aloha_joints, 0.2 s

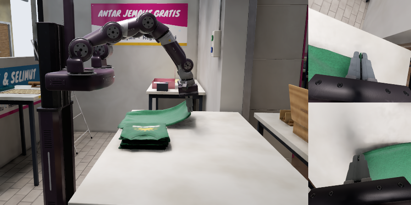R joints -16 61 0 81 0 30 -75, 562 -46 105, 13 4 -99, -99 -1 -13, 3. L joints -2 49 27 68 -53 40 -35, 566 287 117, 16 51 -85, 96 11 24, 6. Torso joints 772. Base. Camera 486 -1478 400, -7 98 -18, 100 7 1
[-0.035, 0.850, 0.468, 1.195, -0.931, 0.696, -0.606, 0.07, -0.277, 1.060, 0.008, 1.406, 0.005, 0.529, -1.308, 0.03, 0.772, 0.000, 0.000, 0.000]

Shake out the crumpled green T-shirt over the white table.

[-0.034, 0.850, 0.468, 1.196, -0.931, 0.696, -0.606, 0.04, -0.278, 1.063, 0.007, 1.402, 0.005, 0.532, -1.308, 0.00, 0.772, 0.000, 0.000, 0.000]
